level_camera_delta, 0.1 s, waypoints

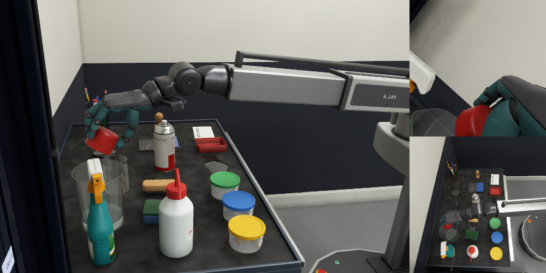R -219 344 807, -45 88 -14, -84 -47 -26, 55, tips 15 12 122, 21 79 123, 4 84 123, -12 83 120, -27 80 107. Camera 565, 1 38 92, 100 -3 0

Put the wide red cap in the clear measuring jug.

R500500500500500500486t500514498i500496500m500492499r501496500l500500500
